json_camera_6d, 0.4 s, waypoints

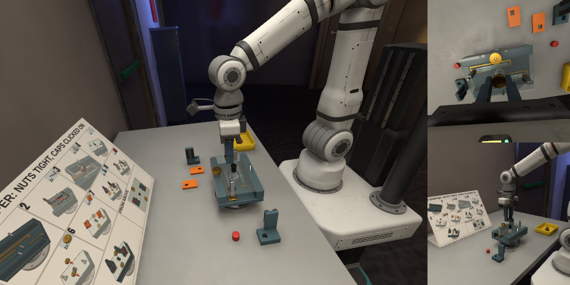R 43 37 564, 6 86 51, -3 -51 86, 26. Base. Camera 474, -6 -86 -51
{"arm": {"position": [0.043, 0.037, 0.564], "rotation": [-0.998, 0.070, 0.005, -0.031, -0.508, 0.861], "gripper": 0.026}, "base": [0.000, 0.000, 0.000]}

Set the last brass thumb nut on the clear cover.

{"arm": {"position": [0.104, 0.044, 0.578], "rotation": [-0.995, 0.097, -0.017, -0.064, -0.501, 0.863], "gripper": 0.000}, "base": [0.000, 0.000, 0.000]}
